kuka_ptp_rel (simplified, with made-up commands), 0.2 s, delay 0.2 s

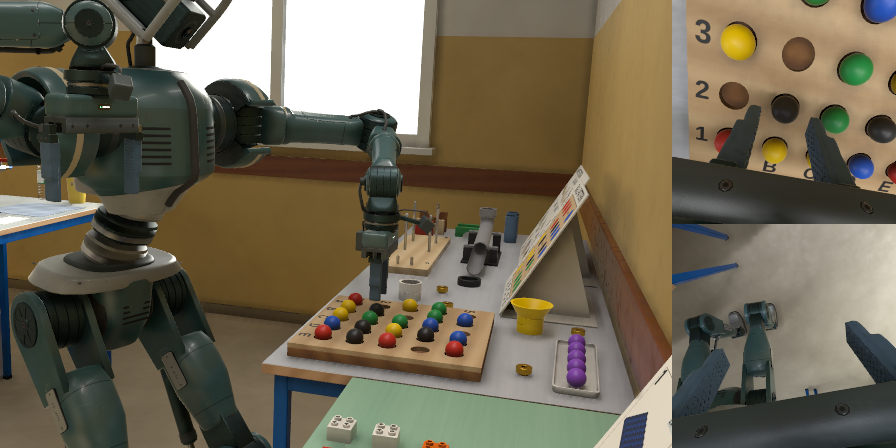R joints -7 110 31 132 -59 93 -131, 289 -300 302, 0 0 -100, 0 -100 0, 110. L joints 87 61 -105 118 -99 75 -102, 388 258 72, 0 0 -100, 34 -94 0, 43. Torso joints 356. Base. Camera 1101 -888 431, -57 80 -17, 81 59 4

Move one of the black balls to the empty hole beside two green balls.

R: PTP_REL {A1 -0.02, A2 0.05, A3 0.02, A4 -0.01, A5 0.02, A6 -0.03, A7 0.01}
L: PTP_REL {A1 -0.14, A2 0.00, A3 -0.04, A4 -0.02, A5 -0.13, A6 -0.12, A7 0.02}
